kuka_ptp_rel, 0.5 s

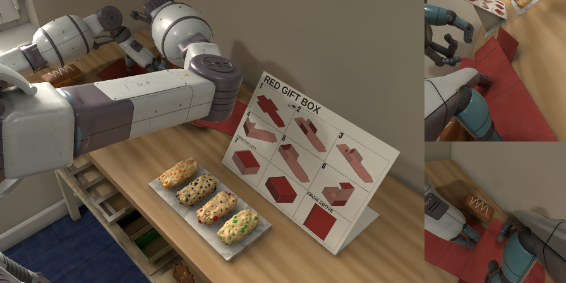R joints 81 12 -85 76 53 -74 60, 750 126 118, -22 -3 -98, 97 12 -22, 30, tips 24 23 134, 24 93 136, 8 54 93. L joints 42 31 -24 75 68 -75 -70, 745 269 14, 17 5 -98, -23 97 1, 119, tips 18 17 150, 33 -152 143, 8 -158 149. Torso joints 565. Base. Camera -119 -759 938, 56 46 -68, 64 -77 0

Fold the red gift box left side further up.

R: PTP_REL {A1 -4.60, A2 8.03, A3 -5.96, A4 23.25, A5 -27.00, A6 -1.20, A7 20.91}
L: PTP_REL {A1 -0.18, A2 -0.11, A3 -0.07, A4 -0.46, A5 0.05, A6 0.12, A7 -0.27}
SET_torso({t1 1.3})
